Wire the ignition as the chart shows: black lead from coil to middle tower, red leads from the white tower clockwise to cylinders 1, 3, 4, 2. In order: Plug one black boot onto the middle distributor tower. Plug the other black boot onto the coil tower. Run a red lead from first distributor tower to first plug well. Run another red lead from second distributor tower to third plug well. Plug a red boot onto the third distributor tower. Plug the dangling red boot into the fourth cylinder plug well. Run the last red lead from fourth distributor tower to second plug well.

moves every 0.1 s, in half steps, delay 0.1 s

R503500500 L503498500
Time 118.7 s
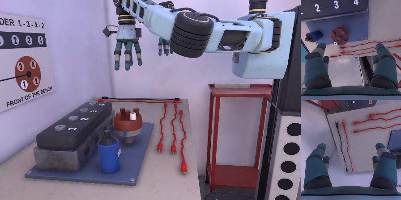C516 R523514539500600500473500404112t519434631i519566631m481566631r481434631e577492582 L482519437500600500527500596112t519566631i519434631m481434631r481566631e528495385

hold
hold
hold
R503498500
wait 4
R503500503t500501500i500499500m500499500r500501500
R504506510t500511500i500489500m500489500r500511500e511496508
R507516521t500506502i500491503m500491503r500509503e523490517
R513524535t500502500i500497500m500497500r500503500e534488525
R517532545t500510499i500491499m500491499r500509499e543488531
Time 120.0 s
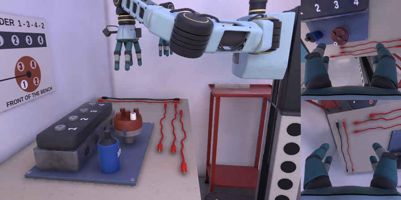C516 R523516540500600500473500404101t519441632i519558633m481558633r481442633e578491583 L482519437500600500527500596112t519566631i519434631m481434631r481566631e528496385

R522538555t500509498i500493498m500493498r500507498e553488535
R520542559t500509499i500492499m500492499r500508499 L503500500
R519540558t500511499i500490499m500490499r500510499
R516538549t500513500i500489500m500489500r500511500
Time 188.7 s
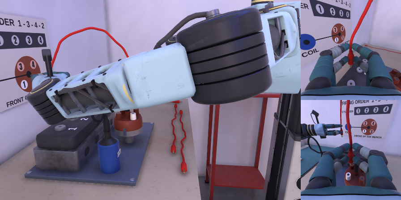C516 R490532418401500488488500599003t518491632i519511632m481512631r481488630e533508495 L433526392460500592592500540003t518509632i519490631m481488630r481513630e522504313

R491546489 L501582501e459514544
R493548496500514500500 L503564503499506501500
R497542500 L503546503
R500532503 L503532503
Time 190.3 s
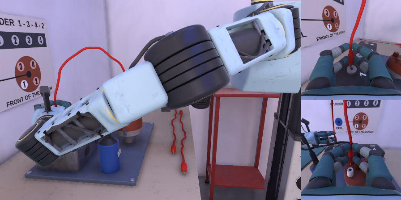C516 R487543416400500506506500600003t518491632i519511632m481512631r481488630e533516483 L432545392470500595595501530003t518509632i519490631m481488630r481513630e515508321

hold
L503498503
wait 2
R503496500500500497500
R504496499500500494500
R506494497501500490500
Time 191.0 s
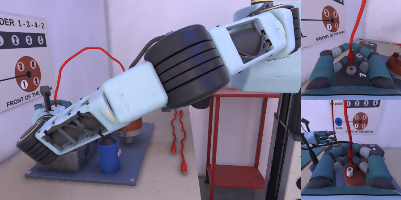C516 R487543416400500506506500600003t518491632i519511632m481512631r481488630e533516483 L432544392470500595595501530003t518509632i519490631m481488630r481513630e515508321

R508494497501500487500
R508494497500500483500
R508496497500500483500e494484500
R507496499498500484500 Le494496506
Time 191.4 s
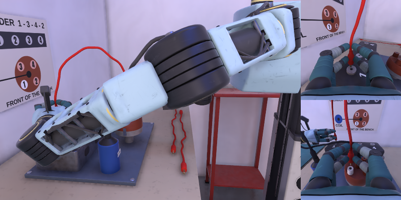C516 R488542415401508506506499600003t518491632i519511632m481512631r481488630e532515484 L432544392470500595595501530003t518509632i519490631m481488630r481513630e515508321

R506496500500500489500e493476496
hold
hold
R503498500
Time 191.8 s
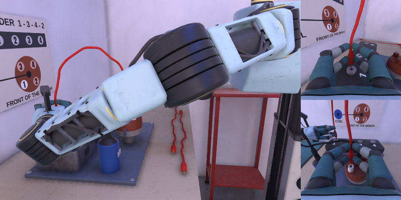C516 R488542415401514506506499600003t518491632i519511632m481512631r481488630e532513484 L432544392470500595595501530003t518509632i519490631m481488630r481513630e514507321

hold
hold
hold
R503502500e499494496
R503506500
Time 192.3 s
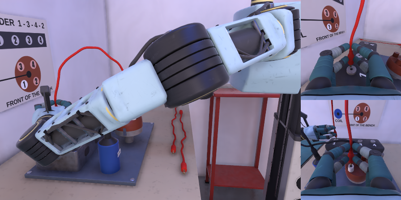C516 R488542415401514506506499600003t518491632i519511632m481512631r481488630e532512483 L432544392470500595595501530003t518509632i519490631m481488630r481513630e514507321

R503508500e496484490
R504508501
R504508501
R504510501
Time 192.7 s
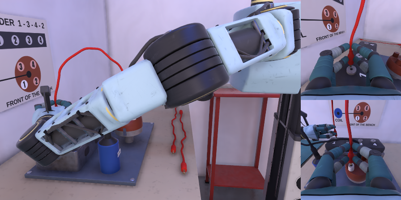C516 R488543414401514506506499600003t518491632i519511632m481512631r481488630e531511482 L432545392470500595595501530003t518509632i519490631m481488630r481513630e514508321

R503512500
R503512500
hold
hold
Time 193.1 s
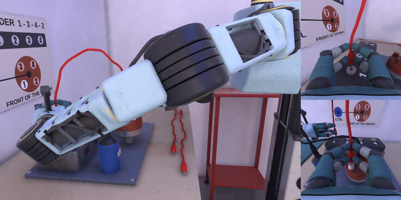C516 R489545414401514506506499600003t518491632i519511632m481511630r481490630e531511481 L433544392470500595595501530003t518509632i519490631m481488630r481513630e514508321

hold
hold
R500504503
R500508503
R500512503
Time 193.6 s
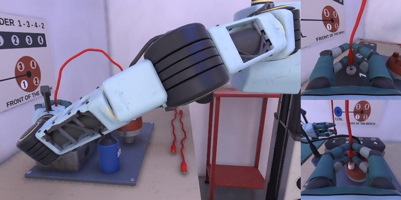C516 R489546414401514506506499600003t518491632i519511632m481511630r481490630e531511481 L433544392470500595595501530003t518509632i519490631m481488630r481513630e514508321

R500516503
R501518501
R500520500
R500522500
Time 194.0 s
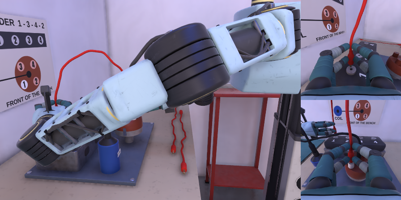C516 R489547414401514506506499600003t518491632i519511632m481510630r481490629e531512481 L433544392470500595595501530003t518509632i519490631m481488630r481513630e514508321

R500524500
R499522501
R499516501r500503499
R499514501500500497500
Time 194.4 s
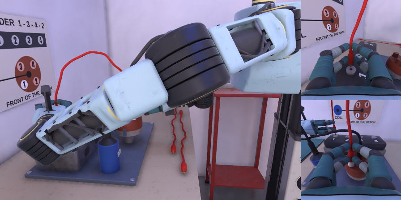C516 R489549414401513506506499600003t519492632i519511632m481510630r481491629e532513481 L433544392470500595595501530003t518509632i519490631m481488630r481513630e514508322

hold
R499512501
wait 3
R499506501
R499502501
R499498501
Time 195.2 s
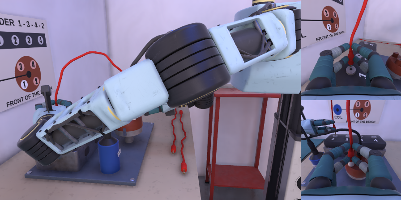C516 R489549415401514506506499600003t519492632i519511632m481510629r481491629e532513481 L433544392470500595595501530003t518509632i519490631m481488630r481513630e514508322

R500494500
R499492501
R499492501
hold
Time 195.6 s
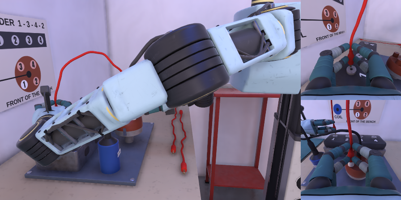C516 R489549415401515506506499600003t519492632i519511632m481510630r481491629e531513481 L432544392470500595595501530003t518509632i519490631m481488630r481513630e514508321

hold
hold
R500496500 L507498499
Rt499505497i500492496m500498499r500501499 L508498497
Rt499495499i500502498m500505501r500494501 L510500496
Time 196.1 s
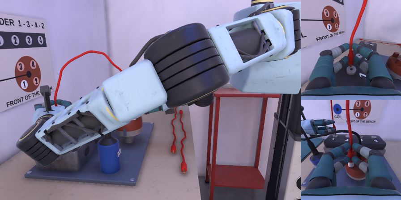C516 R489548415401515506506499600003t519492632i519511632m481509629r481491629e531513481 L433544392470500595595501530003t518509632i519490631m481488630r481513630e514508321

R500498500t500489499i500508499m500510502r500490502
Rt500488499i500509499m500510501r500490502 L506502500
Rt500493500m500509501 L503504500
Rm500504500 L503506500
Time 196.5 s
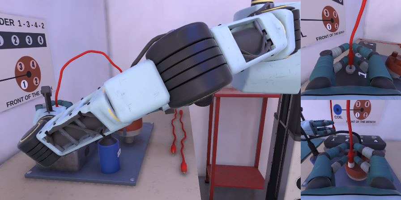C516 R488548414401515506506499600020t519481631i519518631m481518631r481482631e531513481 L433545391470500595595501530003t518509632i519490631m481488630r481513630e515507320

Ri500501500m500501500r500499500 L504508501
L504508501
L503508503
hold
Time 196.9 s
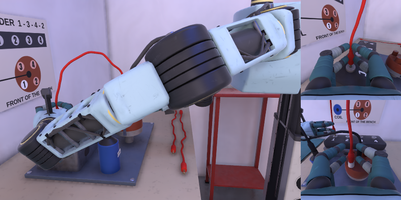C516 R488548414401515506506499600023t519480631i519520631m481520631r481480631e531513481 L433546391470500595595501530003t518509632i519490631m481488630r481513630e515508321

Rm500499500
hold
hold
L503502500
L503506500
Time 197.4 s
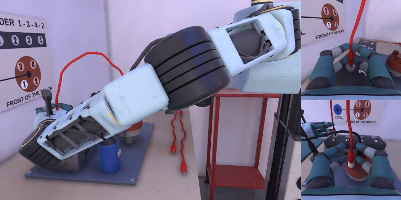C516 R488548414401515506506499600023t519480631i519520631m481520631r481480631e531513481 L433547391470500595595501530003t518509632i519490631m481488630r481513630e515508321

L503512500
L501514501
L503518503
L503520503
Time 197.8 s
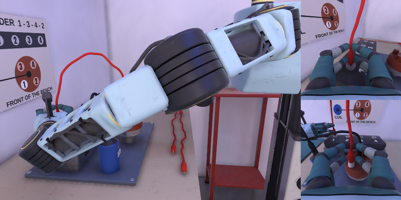C516 R489548414401515506506499600023t519480631i519520631m481520631r481480631e531513481 L433548391470500595595501530003t518509632i519490631m481488630r481513630e514509322

L503520503499500499500
L503520503
L501520501
L501520501
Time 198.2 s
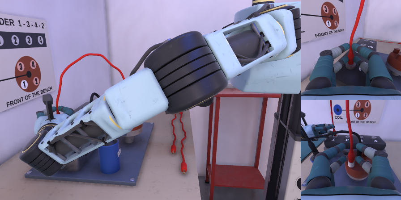C516 R489548414401515506506499600023t519480631i519520631m481520631r481480631e531513481 L433549391470499595595501530003t518509632i519490631m481488630r481512630e514510323

L501516501
hold
hold
hold
L501508501
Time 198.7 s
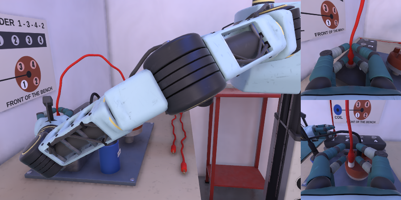C516 R489548414401515506506499600023t519480631i519520631m481520631r481480631e531513481 L433550391470499595595501530003t518509632i519490631m481488630r481512630e513511323

L501504501
L501498501
L501494501
L501492501
L501490501
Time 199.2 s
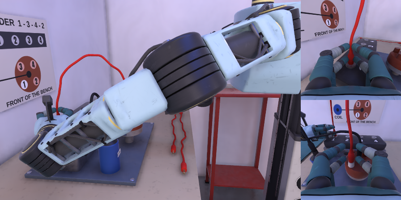C516 R488548414401515506506499600023t519480631i519520631m481520631r481480631e531513481 L433550391470500595595500530003t518509632i519490631m481488630r481513630e514510323

hold
hold
hold
hold
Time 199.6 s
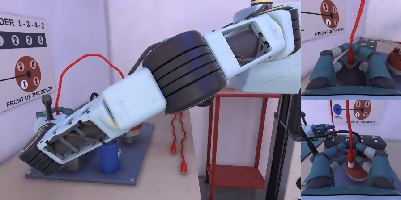C516 R488548414401515506506499600023t519480631i519520631m481520631r481480631e531513481 L433550391470501595595500530003t518509632i519490631m481488630r481513630e514510322

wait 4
R507498501 L504496501t500472483
R508498500 L504498501t500479487i500531480m500528483r500471483
R511496500 Lt500496496i500510494m500509495r500490495
R514494500 Lt500510499i500492499m500494500r500506500
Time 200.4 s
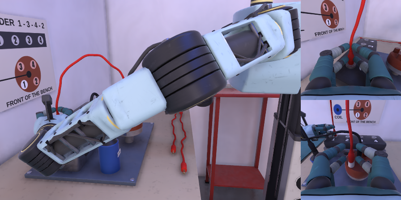C516 R489548414401515506506499600023t519480631i519520631m481520631r481480631e531513481 L433550391470501595595500530003t518510631i519490631m481488630r481513630e514510322

R518488501 L507492493t500512500i500488500m500491501r500508501
R520484503 L511488483t500512501i500487501m500491501r500508501
R518480501 L514484469t500505500i500493501m500494501
R517476500 L515484459t500501500i500498500m500498500r500502500
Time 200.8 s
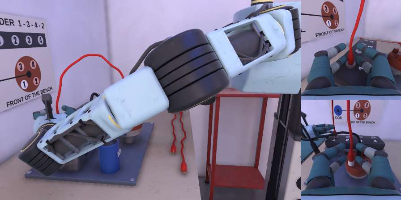C516 R491547414401515506506499600023t519480631i519520631m481520631r481480631e531512481 L434549390470500595595501530026t518521631i519479631m481480631r481520631e515509322

R514476500 L517484457t500499500
R514480500 L515486459r500499500
R511486503 L512488473
L508492486
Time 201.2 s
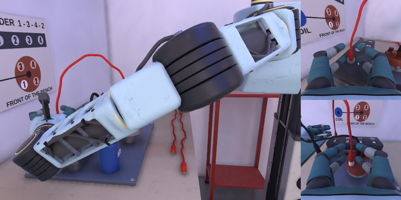C516 R493543414401515506506499600023t519480631i519520631m481520631r481480631e531511481 L436546383470501595595500530026t518521631i519479631m481479631r481521631e518508318

hold
hold
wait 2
R503500503500498500500 L501496501
R503500506500494500500 L500492500500496503500
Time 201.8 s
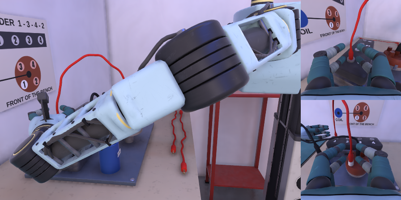C516 R493543414401515506506499600023t519480631i519520631m481520631r481480631e531511481 L436546382470501595595500530026t518521631i519479631m481479631r481521631e518507317

R504500513500488500500 L494484500499490504500
R507500521501484501500 L490474499497482506500
R509502531501476501500 L484464499496476507500
R509502540503470500500 L483452497493470510500
